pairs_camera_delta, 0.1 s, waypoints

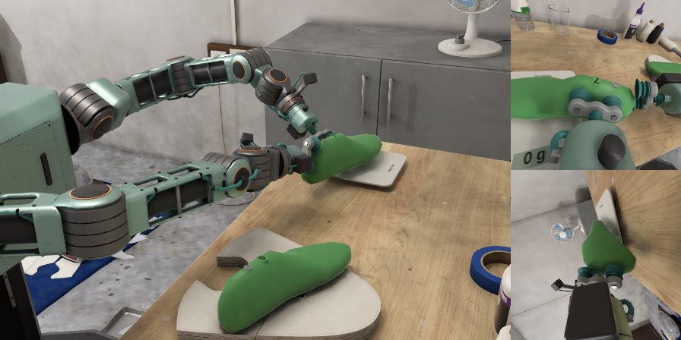R 122 -35 1212, 69 -16 71, -11 94 32, 40. L 153 -58 1263, 60 72 -36, -75 33 -58, 0. Camera 637, -4 -89 -46

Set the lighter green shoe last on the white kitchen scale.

R: position x=+0 y=+0 z=+1 rotation rx=+0.1 ry=+0.0 rz=-0.1 | L: position x=+0 y=-2 z=-3 rotation rx=-0.1 ry=+0.6 rz=+0.1
